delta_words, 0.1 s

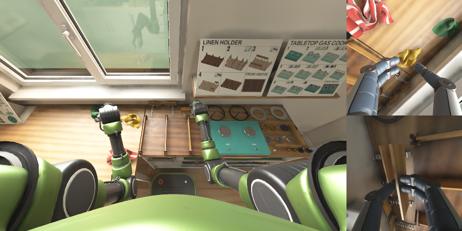R 167 789 534, 0 96 27, -1 27 -96, 0, tips 0 -15 148, 12 0 139, -12 0 139. L -363 636 373, -17 97 20, -61 -26 75, 32, tips 0 31 146, 12 -18 147, -12 -18 146. Base. Head 0 58. Camera 1678, 0 85 53, 100 0 0

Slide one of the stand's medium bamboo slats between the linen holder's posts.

R left 27 up 2 near 7 tipaway 1t500528486i500483488m500483488 L right 0 close 1t500501500i500499500m500500500 B500500500
